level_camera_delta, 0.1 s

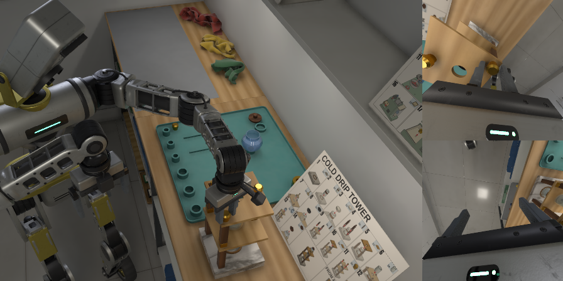R -230 844 658, 0 100 0, 77 0 63, 110. L 72 918 677, 0 100 0, -77 0 -64, 34. Base. Camera 1205, 3 69 72, 100 -4 0

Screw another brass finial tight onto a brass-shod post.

R500500500 L500503500500465500500 B500500500
